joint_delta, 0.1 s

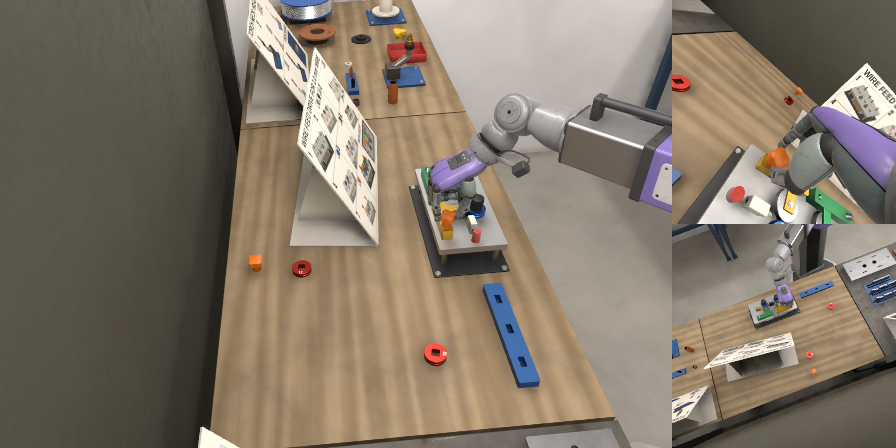R joints 58 87 101 31 -65 -59, 468 -492 123, 0 1 -100, 99 -13 0, 11, tips 13 25 123, 18 66 123, 7 35 80, -8 31 74, -18 32 64. Torso joints 708. Base. Camera 815 267 834, -12 -74 -67, -98 21 -5

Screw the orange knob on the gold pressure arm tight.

R500500500499500501489t503499499i497502500m500500499r500500500l500500500
